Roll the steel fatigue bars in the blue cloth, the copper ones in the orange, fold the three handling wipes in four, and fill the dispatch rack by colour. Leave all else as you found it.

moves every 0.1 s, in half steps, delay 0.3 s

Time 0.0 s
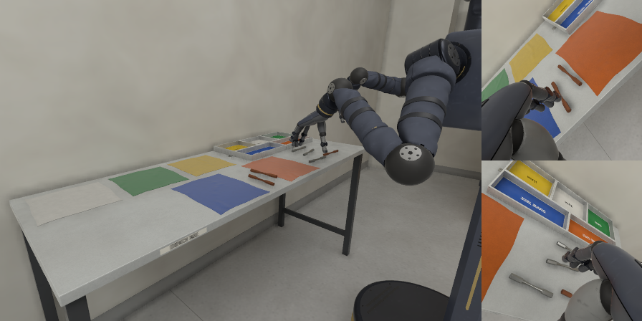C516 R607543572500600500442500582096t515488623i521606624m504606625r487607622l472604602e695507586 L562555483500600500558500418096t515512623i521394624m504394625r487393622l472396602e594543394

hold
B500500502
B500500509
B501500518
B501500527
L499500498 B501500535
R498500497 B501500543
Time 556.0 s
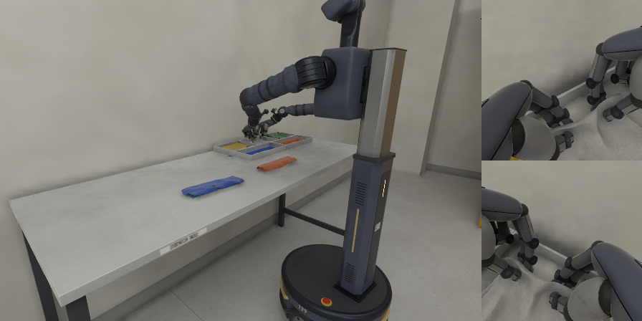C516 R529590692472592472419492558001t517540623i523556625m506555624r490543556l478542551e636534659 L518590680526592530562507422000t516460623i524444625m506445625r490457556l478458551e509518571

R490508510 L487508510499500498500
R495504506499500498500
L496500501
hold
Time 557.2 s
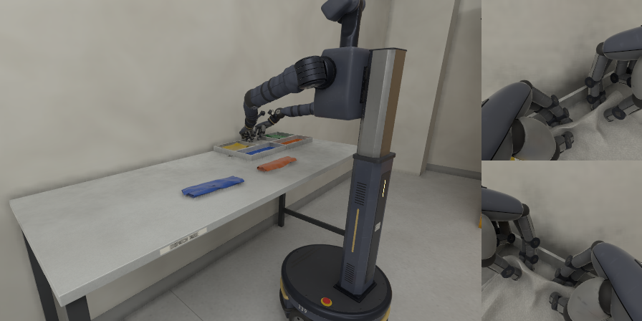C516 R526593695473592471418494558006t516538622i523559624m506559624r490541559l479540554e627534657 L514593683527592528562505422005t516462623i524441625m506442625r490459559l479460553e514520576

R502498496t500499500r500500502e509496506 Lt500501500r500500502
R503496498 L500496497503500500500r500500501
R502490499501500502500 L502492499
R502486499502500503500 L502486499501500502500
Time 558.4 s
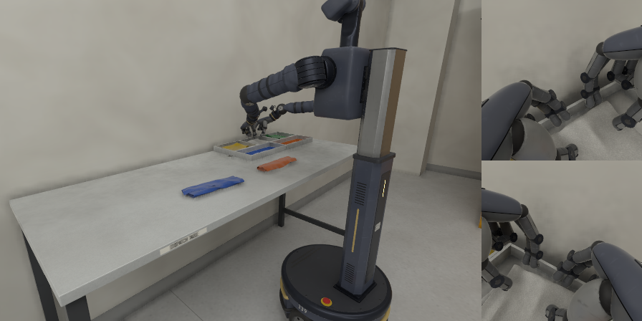C516 R527584694470592474419490557031t515524624i524569625m506570625r490540566l479539560e633531660 L516584682524592532562510422030t515476624i524431625m506431625r490460566l479461559e509515573

R538474487506500495500 L519472469495500506500
R539476486506500495500 L519476469495500506500e480476487
R534478489505500496500 L517478473495500504500
R528482491502500496500 L512484476495500504500
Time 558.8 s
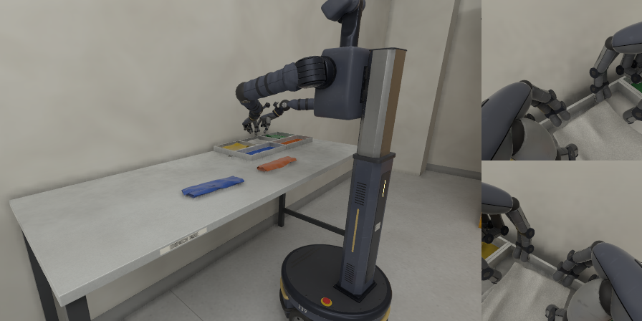C516 R533578692471593477419489557031t515524624i524569625m506570625r490540566l479539560e641529663 L518578677521593530563511423030t515476624i524431625m506431625r490460566l479461559e504512569

R515490494 L508490487
hold
R500500500500500500500 L500500500
hold
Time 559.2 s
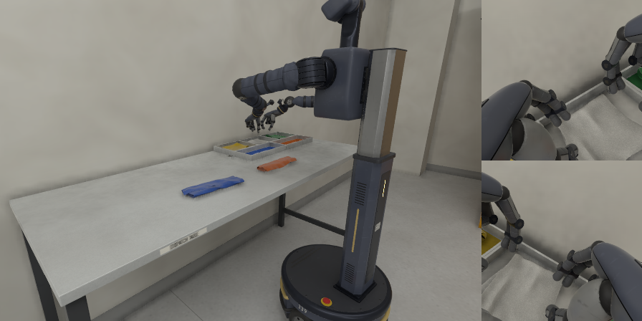C516 R540574690474594480419490557031t515524624i524569625m506570625r490540566l479539560e650527664 L522574671517595527562511423030t515476624i524431625m506431625r490460566l479461559e501508566

B499500501
B492500505
B478500513
B463499522
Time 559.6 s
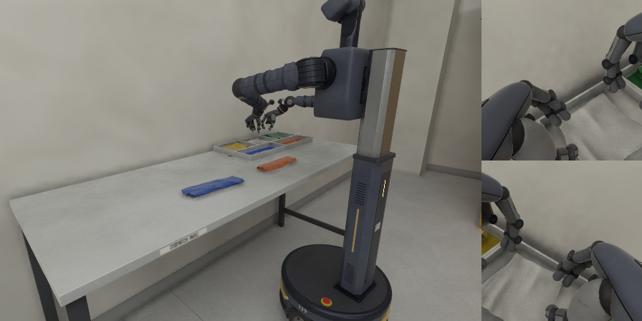C516 R540574690474594480419490557031t515524624i524569625m506570625r490540566l479539560e650527664 L522574671518595527562511423030t515476624i524431625m506431625r490460566l479461559e500508566

R504492489 L504492489 B452499530
B445498533
B443498534
L502498499 B446498531
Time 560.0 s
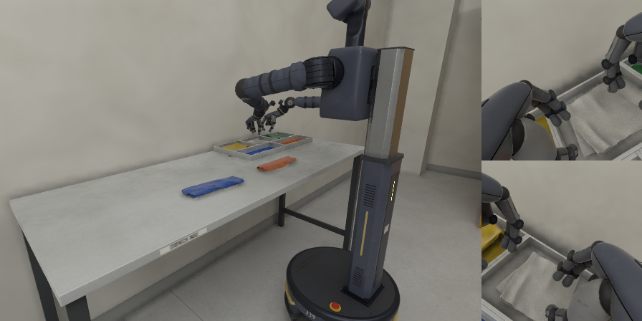C516 R540575679475594478416490553031t515524624i524569625m506570625r490540566l479539560e652527659 L522575659517595527566510426030t515476624i524431625m506431625r490460566l479461559e505508555

B454499526
B466499519
L499504506 B482500511
hold
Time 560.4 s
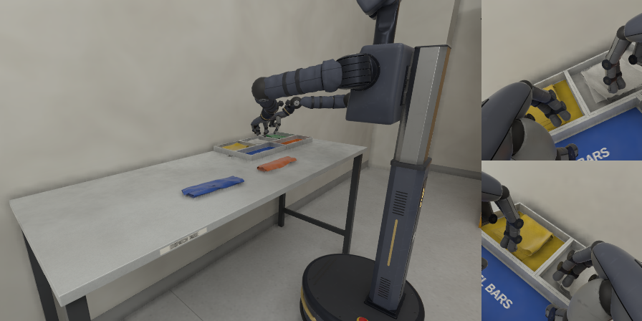C516 R544573651477595477411489544031t515524624i524569625m506570625r490540566l479539560e656527645 L529573630513595530573511433030t515476624i524431625m506431625r490460566l479461559e521508527

hold
hold
R501500502
hold
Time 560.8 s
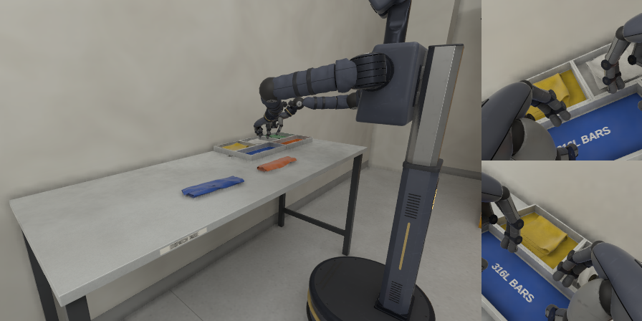C516 R546573645478595476410489542031t515524624i524569625m506570625r490540566l479539560e658527639 L531573623512595530575511435030t515476624i524431625m506431625r490460566l479461559e528508516

hold
hold
hold
R503498490502502499500t500491500i500509500m500509500 L491496482497502500500t500509500i500491500m500491500
